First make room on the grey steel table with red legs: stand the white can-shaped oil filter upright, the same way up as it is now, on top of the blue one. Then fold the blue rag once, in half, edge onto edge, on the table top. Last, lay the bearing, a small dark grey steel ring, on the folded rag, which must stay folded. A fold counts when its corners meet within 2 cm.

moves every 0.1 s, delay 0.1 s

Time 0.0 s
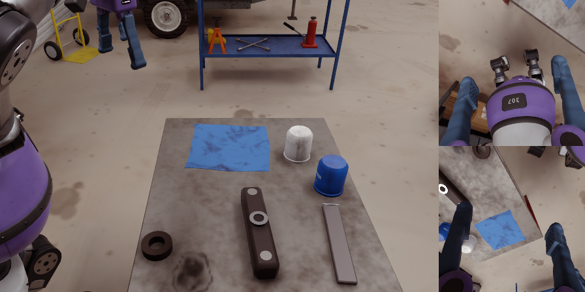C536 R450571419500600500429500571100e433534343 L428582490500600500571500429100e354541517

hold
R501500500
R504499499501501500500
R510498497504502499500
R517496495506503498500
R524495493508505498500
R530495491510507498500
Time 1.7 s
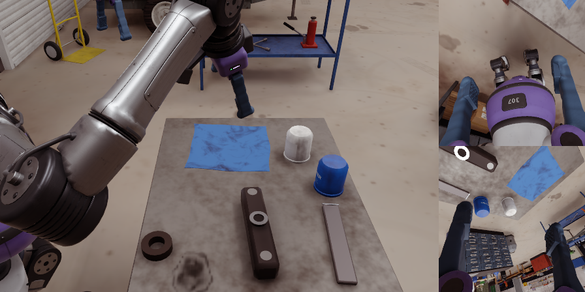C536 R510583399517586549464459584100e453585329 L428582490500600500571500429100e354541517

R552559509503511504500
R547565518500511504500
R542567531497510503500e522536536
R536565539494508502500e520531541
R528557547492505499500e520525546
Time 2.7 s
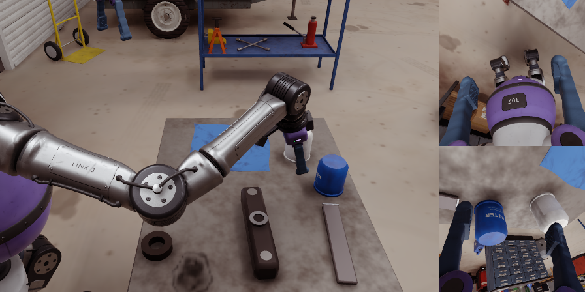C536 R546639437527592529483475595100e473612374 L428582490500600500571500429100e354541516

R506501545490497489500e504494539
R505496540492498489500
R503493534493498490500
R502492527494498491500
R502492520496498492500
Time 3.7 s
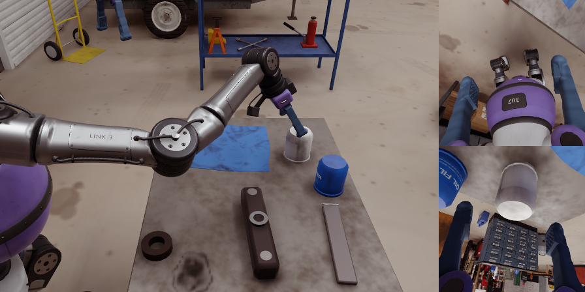C536 R549636465549586513474500597100e474608396 L428582490500600500571500429100e354541517

hold
R503507500
R507515501
R509523503
R510527504
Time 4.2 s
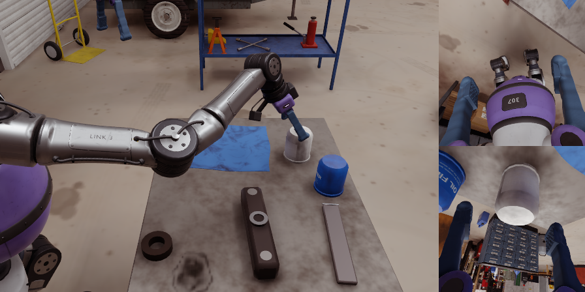C536 R551640465548586513475500597100e474609397 L428582490500600500571500429100e354541517

R511528503500499500500
R511527502
R509522502500500500500
R506516502
R504508501
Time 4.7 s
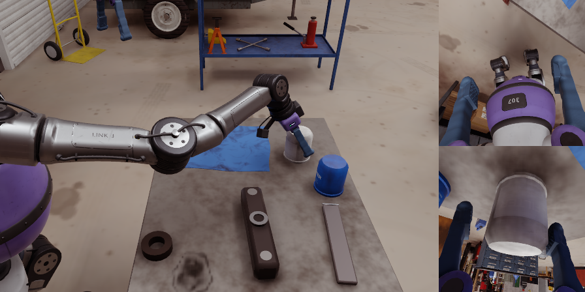C536 R557655466548587513474500597100e472612404 L428582490500600500571500429100e354541517

hold
hold
R500500500500500500460
hold
hold
R500500499
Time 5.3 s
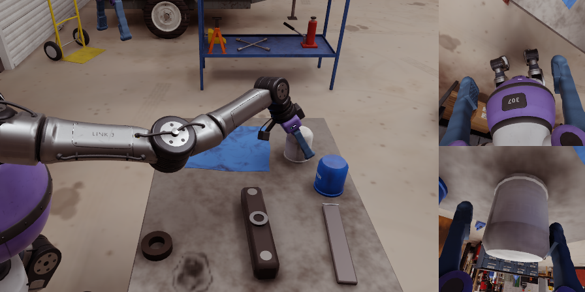C536 R557655467548587513474500597084e472612404 L428582490500600500571500429100e354541517

hold
hold
hold
hold
R500492499
R501482498
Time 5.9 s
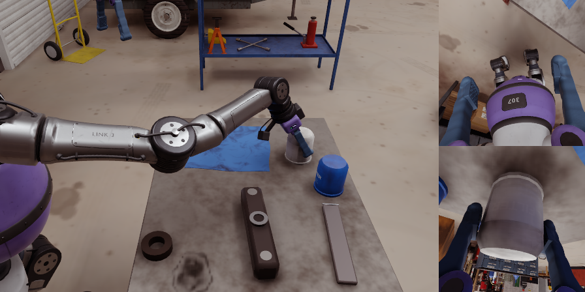C536 R557655466548587513474500597078e472611404 L428583490500600500571500429100e354541517

R501467499500500500500
R501457497
R503452492
R506454486
R511464475500504500500
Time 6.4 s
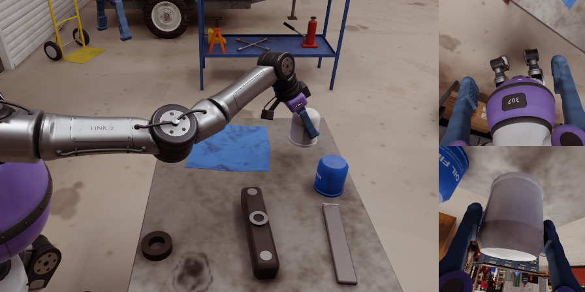C536 R558636463548587513474500597078e474604403 L428582490500600500571500429100e354541517

R515477464500508500500
R519490456500509500500
R520499455500508500500
R518503458500508500500
R515503463499507499500
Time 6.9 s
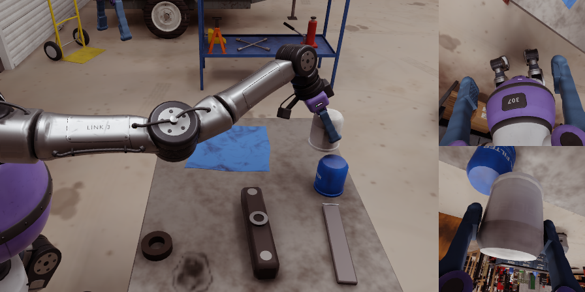C536 R568629440549587506489500599078e476598394 L428582490500600500571500429100e354541517

R512501472499505499500
R508500482500504500500
R503499492
hold
hold
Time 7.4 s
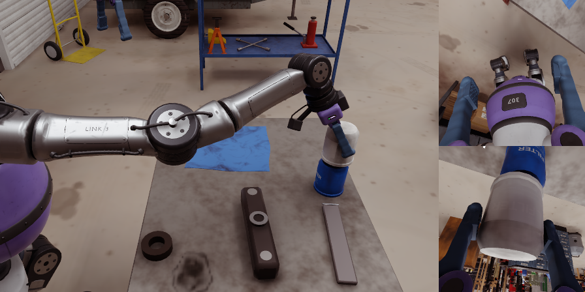C536 R572629431549587502495500600078e476597392 L428582490500600500571500429100e354541517

R499504502500500499500
R499509504
R499509503
R500506501500500500522
hold
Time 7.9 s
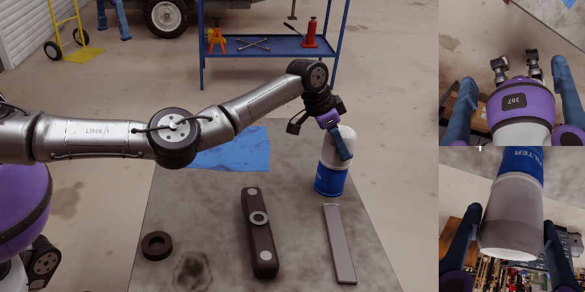C536 R572633432550586502495500600080e476599391 L428582490500600500571500429100e354541517

R499502500
hold
hold
hold
R497490499
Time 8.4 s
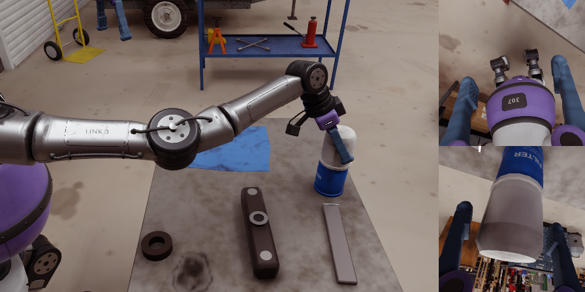C536 R572633432550587502495500600100e476599391 L428582490500600500571500429100e354541517

R493480499
R489468500e500495492
R484460501501500500497
R475464505501500501500
R466476512500501502493
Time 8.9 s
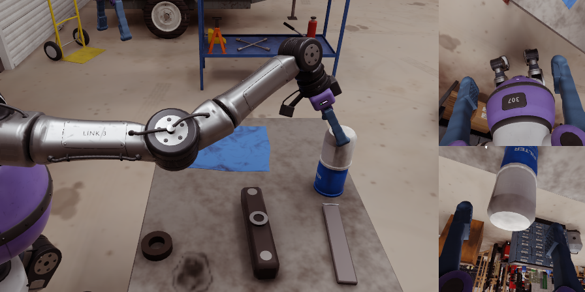C536 R564617433550586503495499600100e476597385 L428582490500600500571500429100e354542516

R461497519500502504500
R459515524500502505495
R458523525499501505500
R457523526500501505496
R456523526500502505500e498517506
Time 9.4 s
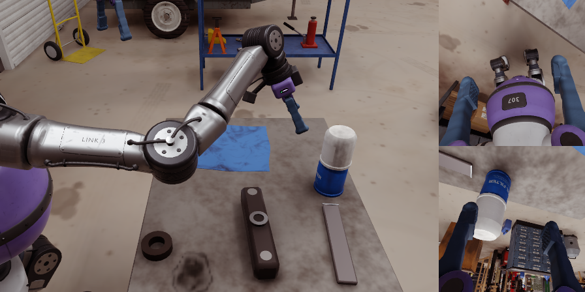C536 R544621444545589501497500600084e476601382 L428582490500600500571500429100e354542516

R456523526500502505495
R457524527500502505500
R456524527500502505496
R456523526500501505500
R457522526500501504495e498507512
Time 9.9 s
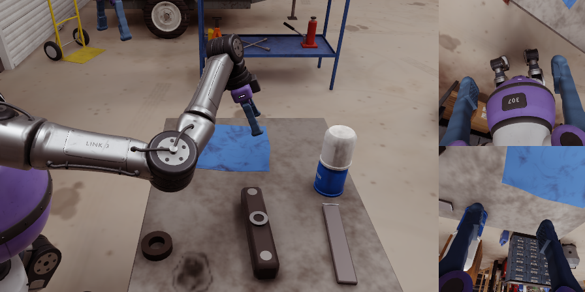C536 R520633458538592500501499600075e475609386 L428583490500600500571500429100e354541517

R457522525500502504500e498506515
R457521526500502505496e497506517
R457522526500502505500e498502518
R458521525500502504496e498500517
R461520523500501504500
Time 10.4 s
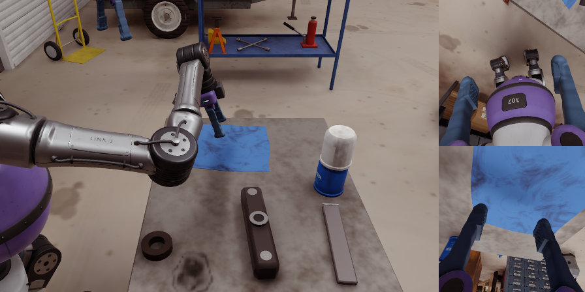C536 R496645472531595499505500600062e474612395 L428583490500600500571500429100e354541517

R464518522500501504500e496502519
R472514516500501503500e497500514
R482509511501501502500
R491505505
R498501501500500501497
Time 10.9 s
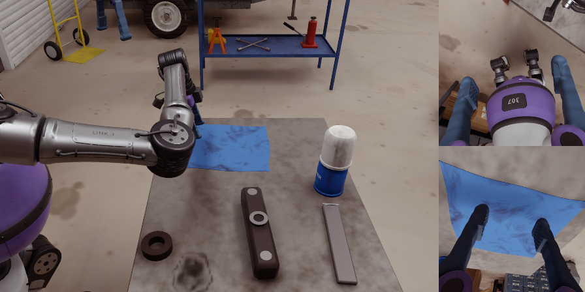C536 R481653482527596498507500600062e472613403 L428582490500600500571500429100e354541517

R500500500
hold
hold
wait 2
R499507501
R499515501
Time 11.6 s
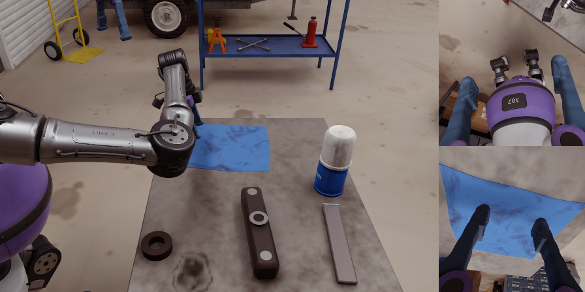C536 R481653482526597498507500600059e471614404 L428582490500600500571500429100e354541517

R499519502
R498520502
R498518502500499500500
R499515501
R500508501
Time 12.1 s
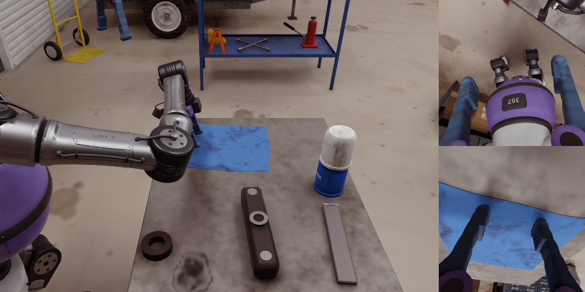C536 R480662483526597498506500600059e470617404 L428582490500600500571500429100e354541517

R500503500
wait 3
R501502500
R502502500500500500490
R502502499500500500490
R502503499500500500490
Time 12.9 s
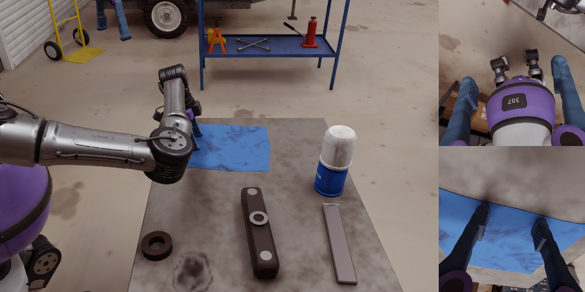C536 R480664483526597499506500600059e470618404 L428582490500600500571500429100e354541517

R502503500500500500490
R502503500500500500490
R502503500500500500490
R503503499500500500490
R503503499500500500490
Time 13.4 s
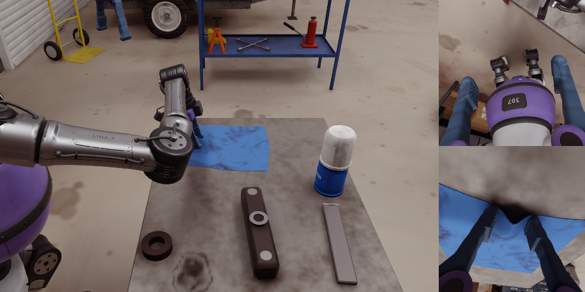C536 R481664483526597499506500600038e470618404 L428582490500600500571500429100e354541517

R502502499500500500490
R502502500500500500490
R502502500500500500491
R501502500500500500491
R500501500500500500495
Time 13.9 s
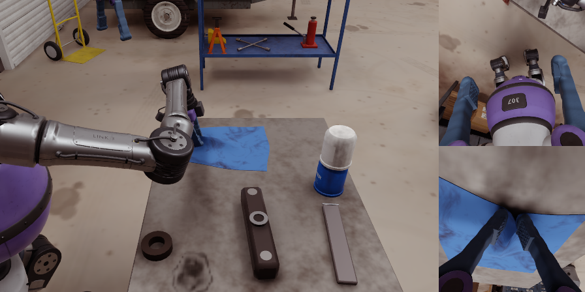C536 R482665483526597499506500600008e470618404 L428582490500600500571500429100e354541517

hold
hold
R501493500500501503500
R502486500501503507500
R503476500502505511500
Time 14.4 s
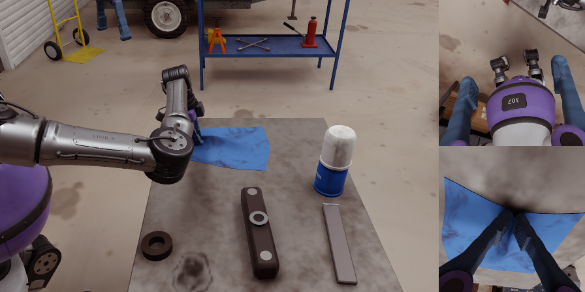C536 R482663483523597498507500600003e471617404 L428582490500600500571500429100e354541517

R502469499502506514500
R502465500502506516500
R502463500502507516500e505477503
R500463499502507516500e506472500
R499462498503508516500e506471498
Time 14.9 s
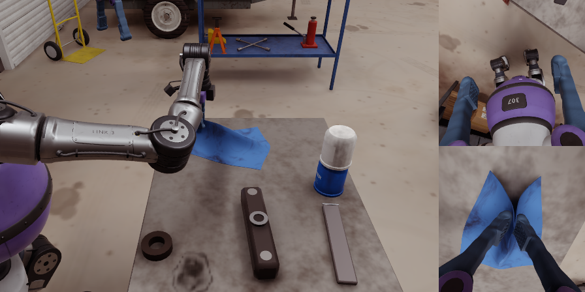C536 R484645483495600502520499598003e473607405 L428582490500600500571500429100e354541517

R497464498504511513500e505476494
R495465498504514510500e504483492
R492466497505515508500
R490466496505516508500
R489466496504516508500
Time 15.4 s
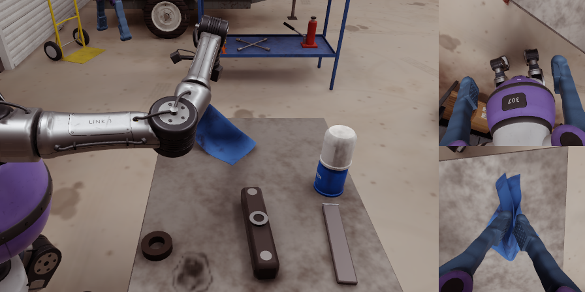C536 R481627481477597512539498592003e475599401 L428583490500600500571500429100e354542516

R489467496504516508500
R489466497505516508500
R489466496505516508500
R490468496505515507500
R491472497504513506500
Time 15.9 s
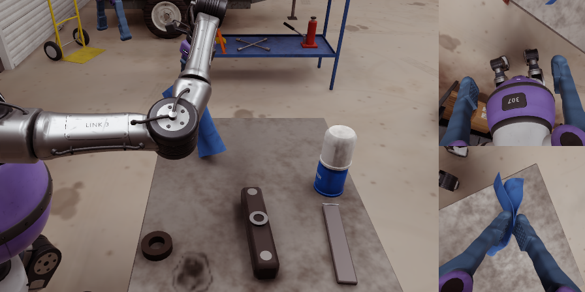C536 R475608479470591529566498575003e476595394 L428582490500600500571500429100e354542516

R493478498503510505500
R495485499502507504500
R498493499
hold
R500501500500500501500
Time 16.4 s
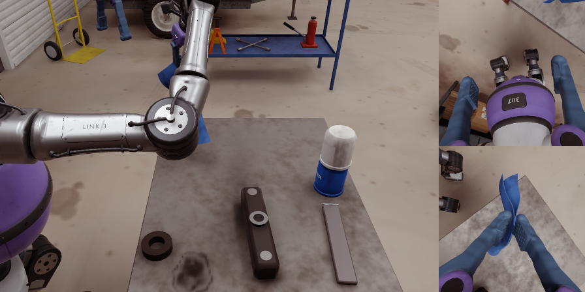C536 R472598478469587539578500563003e476593390 L428582490500600500571500429100e354542516

hold
R500501500500500500500
R496501499500503500500
R490502496500506500500
R483504493500511500500
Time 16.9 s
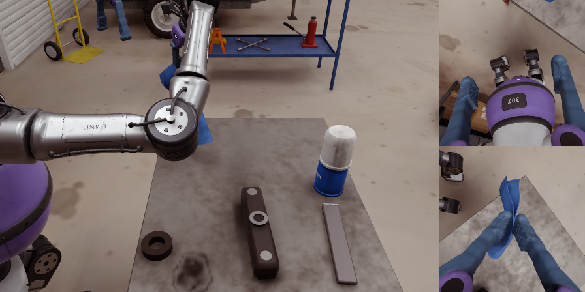C536 R471598478469586539579501561003e476594390 L428582490500600500571500429100e354542516

R477506490500515500500
R473507489500517500500
R472507488500518500500
R473507488500518500500
R474508488500518500500
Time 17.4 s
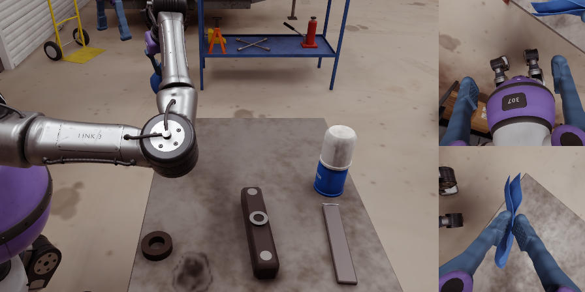C536 R458601473482587547593500537003e476595379 L428582490500600500571500429100e354542516

R476511490500518501500
R479514491500518501500
R480522491500515500500
R480531491500510500500
R486542494499505501500
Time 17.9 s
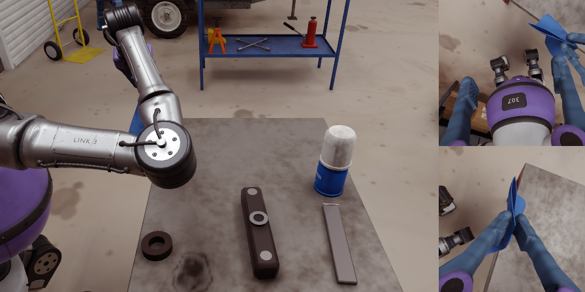C536 R444611467499586551600499503003e475597372 L428582490500600500571500429100e354542516

R493550497
R497555498500500500500
R498555499
R500554499e493517489
R502553500e494515489
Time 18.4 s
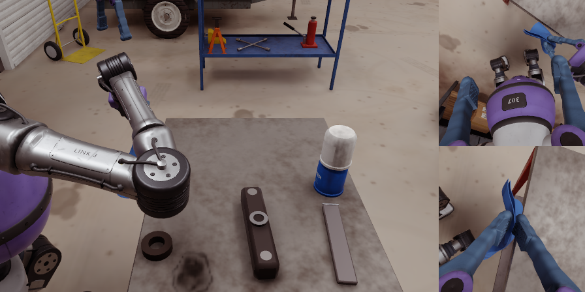C536 R441636465500587550600500500003e473606366 L428582490500600500571500429100e354542516

R513544500500500504500
R526532500500500508500
R536519500500500511500
R540509500500500512500
R541504500500500513500
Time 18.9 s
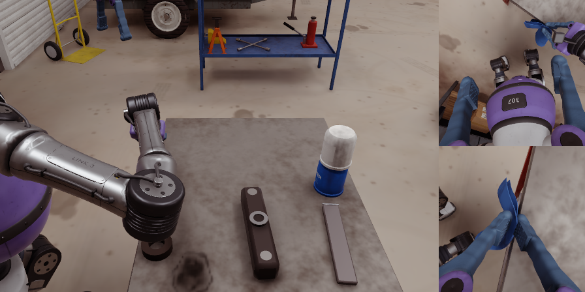C536 R453658465489586550599513500003e469610358 L428582490500600500571500429100e354541517

R541503500500501513500
R541503500500501511500
R542503500500500508500
R542503501500500505500
R542502501500500504500
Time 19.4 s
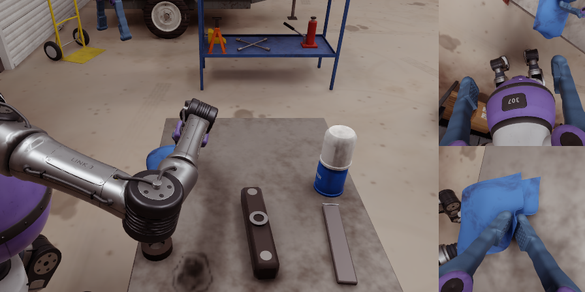C536 R476660465471582550594533500003e470612361 L428582490500600500571500429100e354541517

R542501500500500503500
R542502500500500502500
R542503501500500502500
R543502501500500502500
R543502500499501502500
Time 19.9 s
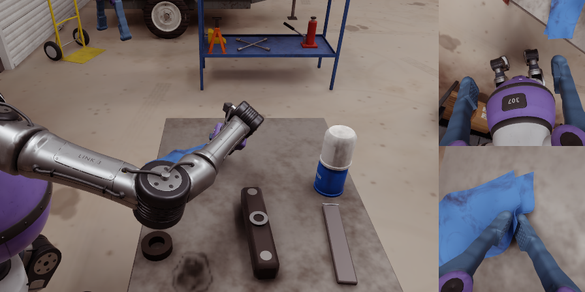C536 R500661465466579550592539501003e472614374 L428582490500600500571500429100e354541517

R541502500499501502500
R534502501
R525501501500500501528
R514500499
R506499499
